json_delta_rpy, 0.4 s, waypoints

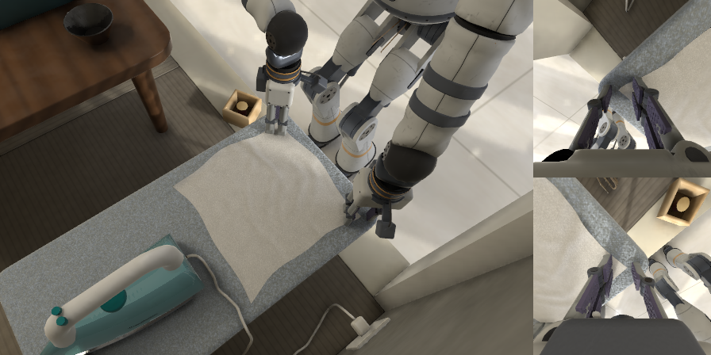R 401 70 214, 3 2 -100, -71 -70 -3, 31. L 404 338 214, 0 -4 -100, 76 -65 3, 34. Camera 725 422 879, -30 -34 -89, -80 60 4

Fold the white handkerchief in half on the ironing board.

{"right": {"position": {"x": 0.0, "y": 0.1, "z": -3.7}}, "left": {"position": {"x": -0.2, "y": 0.0, "z": -3.8}, "rotation": {"roll": -0.5, "pitch": 0.0, "yaw": 0.0}, "grip": 0.26}}
